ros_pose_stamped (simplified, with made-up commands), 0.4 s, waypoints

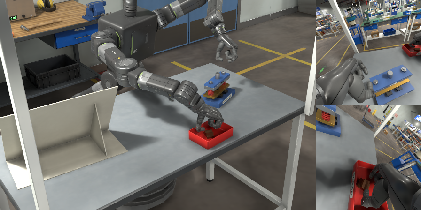R 704 -307 29, 0 0 -100, 61 80 0, 23, tips 16 20 107, 17 71 108, 7 45 64, -10 42 57, -22 41 51. L 558 80 152, 6 -39 -92, -100 -5 -4, 13, tips 17 -27 106, 17 -66 108, 6 -43 74, -10 -40 66, -21 -39 60. Base. Camera 1408 -1533 909, -54 69 -47, 80 60 -4
right_pose: {position: {x: 0.7044, y: -0.3069, z: 0.0290}, orientation: {x: -0.319, y: -0.948, z: 0.001, w: 0.000}}
right_gripper: {position: 0.0225}
right_thumb: {thumb_x: 0.0164, thumb_y: 0.0204, thumb_z: 0.1074}
right_index: {index_x: 0.0168, index_y: 0.0711, index_z: 0.1080}
right_middle: {middle_x: 0.0066, middle_y: 0.0448, middle_z: 0.0642}
right_ring: {ring_x: -0.0097, ring_y: 0.0420, ring_z: 0.0568}
right_little: {little_x: -0.0220, little_y: 0.0414, little_z: 0.0514}
left_pose: {position: {x: 0.5578, y: 0.0795, z: 0.1516}, orientation: {x: 0.706, y: -0.680, z: 0.158, w: 0.123}}
left_gripper: {position: 0.0126}
left_thumb: {thumb_x: 0.0172, thumb_y: -0.0272, thumb_z: 0.1061}
left_index: {index_x: 0.0173, index_y: -0.0664, index_z: 0.1082}
left_middle: {middle_x: 0.0064, middle_y: -0.0432, middle_z: 0.0738}
left_ring: {ring_x: -0.0099, ring_y: -0.0402, ring_z: 0.0662}
left_little: {little_x: -0.0214, little_y: -0.0390, little_z: 0.0596}
base: {forward: 0.0000, left: 0.0000, turn_left: 0.000}

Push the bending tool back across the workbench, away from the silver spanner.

right_pose: {position: {x: 0.6880, y: -0.2780, z: 0.0823}, orientation: {x: -0.370, y: -0.929, z: -0.019, w: 0.018}}
right_gripper: {position: 0.0256}
right_thumb: {thumb_x: 0.0160, thumb_y: 0.0192, thumb_z: 0.1063}
right_index: {index_x: 0.0166, index_y: 0.0749, index_z: 0.1083}
right_middle: {middle_x: 0.0066, middle_y: 0.0438, middle_z: 0.0738}
right_ring: {ring_x: -0.0098, ring_y: 0.0400, ring_z: 0.0638}
right_little: {little_x: -0.0221, little_y: 0.0396, little_z: 0.0570}
left_pose: {position: {x: 0.5578, y: 0.0795, z: 0.1517}, orientation: {x: 0.706, y: -0.680, z: 0.158, w: 0.123}}
left_gripper: {position: 0.0130}
left_thumb: {thumb_x: 0.0171, thumb_y: -0.0272, thumb_z: 0.1061}
left_middle: {middle_x: 0.0064, middle_y: -0.0440, middle_z: 0.0732}
left_ring: {ring_x: -0.0099, ring_y: -0.0403, ring_z: 0.0663}
left_little: {little_x: -0.0211, little_y: -0.0390, little_z: 0.0591}
base: {forward: 0.0001, left: 0.0001, turn_left: 0.000}
